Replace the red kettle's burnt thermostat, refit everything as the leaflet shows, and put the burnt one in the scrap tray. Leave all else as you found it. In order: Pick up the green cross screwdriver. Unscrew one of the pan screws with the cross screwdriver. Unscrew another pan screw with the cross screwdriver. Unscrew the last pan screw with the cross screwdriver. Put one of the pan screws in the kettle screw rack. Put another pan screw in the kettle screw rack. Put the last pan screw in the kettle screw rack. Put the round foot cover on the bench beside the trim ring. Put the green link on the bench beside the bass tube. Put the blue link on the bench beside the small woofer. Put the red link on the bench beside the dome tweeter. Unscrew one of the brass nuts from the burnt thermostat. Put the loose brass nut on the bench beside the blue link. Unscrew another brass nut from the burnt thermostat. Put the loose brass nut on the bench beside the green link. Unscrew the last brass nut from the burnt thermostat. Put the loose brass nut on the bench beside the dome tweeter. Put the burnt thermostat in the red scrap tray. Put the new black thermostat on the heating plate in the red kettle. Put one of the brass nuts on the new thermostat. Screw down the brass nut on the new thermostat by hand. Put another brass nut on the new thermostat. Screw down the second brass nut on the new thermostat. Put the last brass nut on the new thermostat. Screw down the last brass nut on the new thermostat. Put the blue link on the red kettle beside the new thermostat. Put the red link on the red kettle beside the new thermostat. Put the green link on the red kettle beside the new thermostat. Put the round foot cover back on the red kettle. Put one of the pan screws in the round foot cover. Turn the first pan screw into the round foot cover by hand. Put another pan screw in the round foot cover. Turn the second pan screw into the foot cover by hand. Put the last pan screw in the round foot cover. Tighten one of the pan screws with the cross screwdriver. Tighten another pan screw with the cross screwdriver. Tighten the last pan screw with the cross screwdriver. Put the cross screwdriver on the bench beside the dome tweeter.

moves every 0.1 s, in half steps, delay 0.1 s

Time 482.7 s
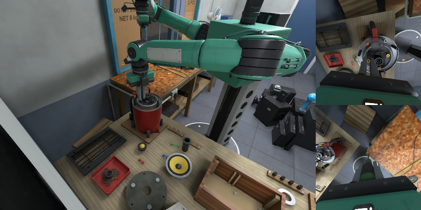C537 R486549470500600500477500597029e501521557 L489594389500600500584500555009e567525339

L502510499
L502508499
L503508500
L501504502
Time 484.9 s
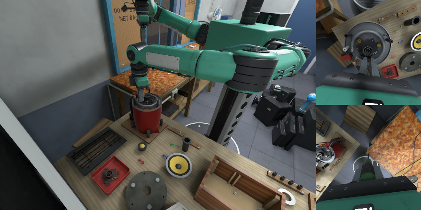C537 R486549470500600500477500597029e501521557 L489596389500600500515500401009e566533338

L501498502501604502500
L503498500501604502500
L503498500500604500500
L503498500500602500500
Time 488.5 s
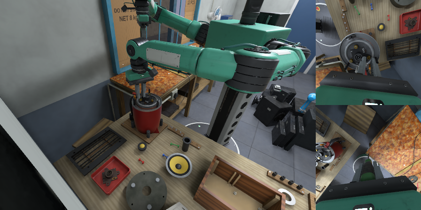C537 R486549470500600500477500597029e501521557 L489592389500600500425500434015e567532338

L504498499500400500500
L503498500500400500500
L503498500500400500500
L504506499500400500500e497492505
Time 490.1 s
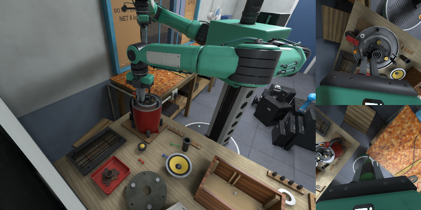C537 R486549470500600500477500597029e501521557 L489595389500600500593500463009e567529338

L503498500500580500500e497508502
L503498500500598500500
L503498500500600500500
L502498499501600502500
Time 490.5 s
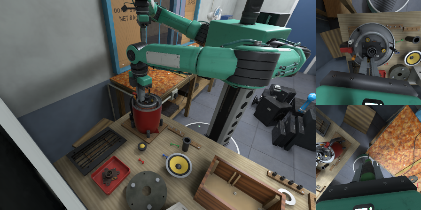C537 R486549470500600500477500597029e501521557 L489595389500600500550500413009e567530338

L502498499501600502500
L503498498500600500500
L504498499500600500500
L504500499501600502500
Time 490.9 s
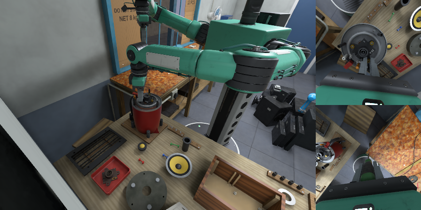C537 R486549470500600500477500597029e501521557 L489596389500600500476500403009e567533338

L503500500501600502500e498506501
L504500499500600500500
L504500499500600500500
L504500499500598500500
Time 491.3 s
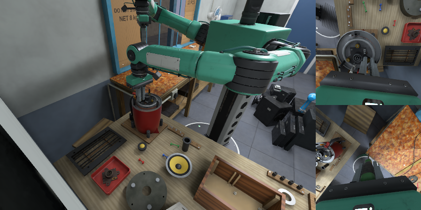C537 R486549470500600500477500597029e501521557 L489596389500600500416500446009e567534337

L504500499500598500500
L504500499500600500500
L504500499500600500500
L506500501500600500500
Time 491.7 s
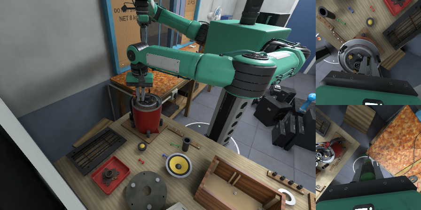C537 R486549470500600500477500597029e501521557 L489596389500600500402499519009e567536337

L506500501500600500500
L504500502500600500500
L504500502500602500500e497500505
L504498502500600500500
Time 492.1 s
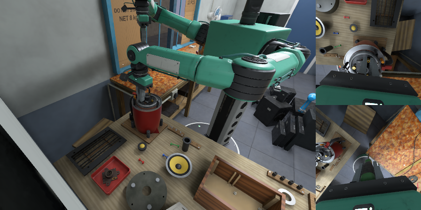C537 R486550470500600500477500597029e501522557 L489596389499600500442499582009e567537337

L505498503499592498500
L504498502500558500500
L504498502500520500500
hold
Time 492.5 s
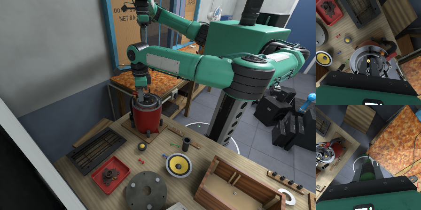C537 R486549470500600500477500597029e501522557 L489596389500600500483500599009e567538337

hold
L503498500500500500515
L504498499500500500503
hold
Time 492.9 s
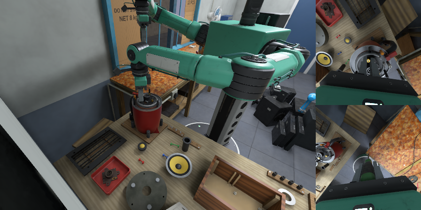C537 R486549470500600500477500597029e501522557 L489595389500600500483500599024e567537337

L503490500
L502480499501492502500
L502478499501458502500
L503482498500420500503
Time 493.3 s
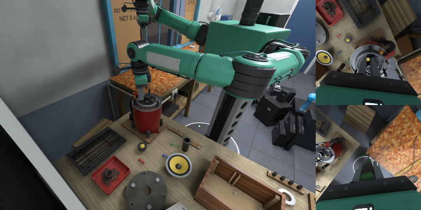C537 R486549470500600500477500597029e501522557 L489593389500600500470500595012e567536337

L503490498500404500500
L502496499500400500500
L502498499500398500500
L502498499501400502500
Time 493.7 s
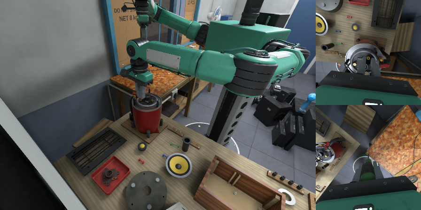C537 R486549470500600500477500597029e501522557 L489592389500600500413500549015e567534338

L502500499501402502500e498490504
L503500498500400500500
L502498499500400500500
L503498500501400502500
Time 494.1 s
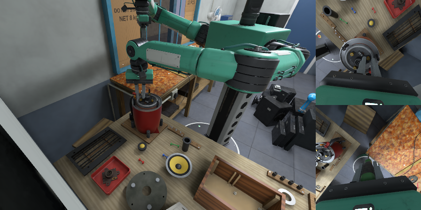C537 R486549470500600500477500597029e501522557 L488592389500600500403500476015e567532338

L503498500501400502500
L504498499500400500500
L504498499500398500500
L503498500500398500500
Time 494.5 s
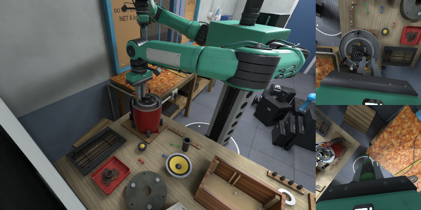C537 R486549470500600500477500597029e501522557 L489592389500600500447500415015e567531338

L503496500500400500500e498486507
L503498500500402500500
L503504500501402502500
L503514498501400502500
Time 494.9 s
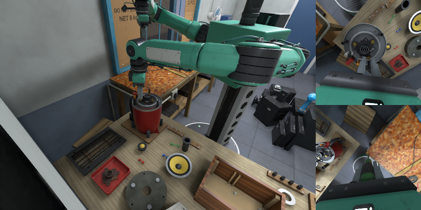C537 R486549470500600500477500597029e501522557 L489592389500600500519500402015e567528339

L503516498500398500500
L506514501500402500500
L506508501500400500500e498490507
L504500499500406500500e498488507
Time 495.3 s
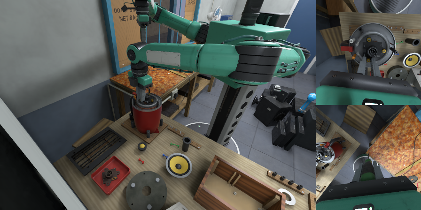C537 R486550470500600500477500597029e501522557 L489596389500600500582500443015e567527339

L503496500500442500500
L503498500500480500485
hold
hold
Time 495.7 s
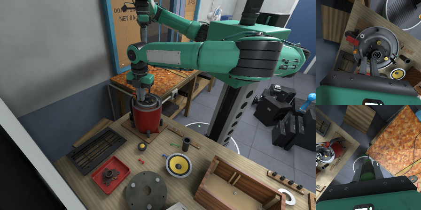C537 R486549470500600500477500597029e501522557 L489595389500600500594500465009e567525340

hold
L503498498500508500500
L503500498500542500500
L502500499500580500500
L502500499500596500500
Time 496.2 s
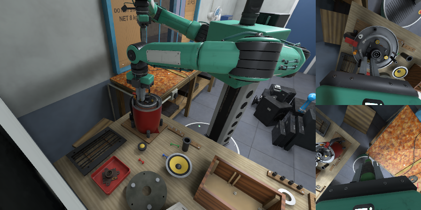C537 R486549470500600500477500597029e501522557 L489595389500600500584500445009e567527339

L502500499500598500500
L502500499501600502500
L503500500501602502500
L503500500500602500500e498508501
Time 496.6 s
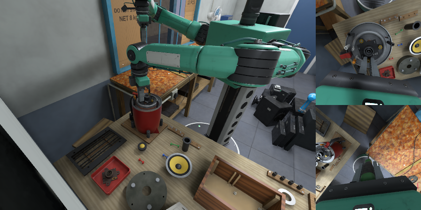C537 R486549470500600500477500597029e501522557 L489595389500600500524500403009e567530338

L503500500500600500500
L501500502500600500500
L501500502500600500500
L503500500500602500500
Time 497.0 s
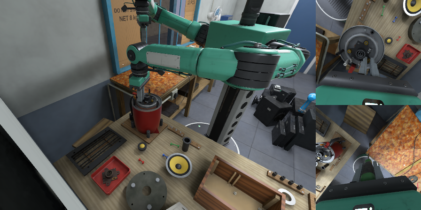C537 R486549470500600500477500597029e501522557 L489596389500600500450500413010e567532338

L503500500501600502500
L503500500501600502500
L503500500500600500500
L503498500500600500500
